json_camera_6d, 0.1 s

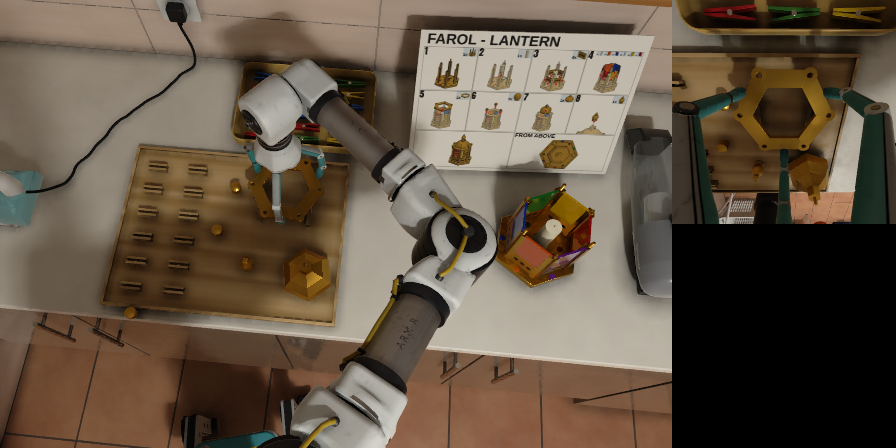R -101 -74 1192, 1 36 93, 82 54 -22, 126, tips 0 -69 199, 60 36 199, -60 35 200. Base. Camera 2041, 0 -36 -93
{"arm": {"position": [-0.101, -0.074, 1.192], "rotation": [0.579, -0.761, 0.291, 0.815, 0.537, -0.217], "gripper": 0.126, "thumb": [0.000, -0.069, 0.199], "index": [0.060, 0.036, 0.199], "middle": [-0.060, 0.035, 0.200]}, "base": [0.000, 0.000, 0.000]}

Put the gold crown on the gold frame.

{"arm": {"position": [-0.100, -0.085, 1.163], "rotation": [0.579, -0.761, 0.291, 0.815, 0.537, -0.217], "gripper": 0.111, "thumb": [0.000, -0.048, 0.200], "index": [0.032, 0.018, 0.199], "middle": [-0.034, 0.020, 0.200]}, "base": [0.000, 0.000, 0.000]}
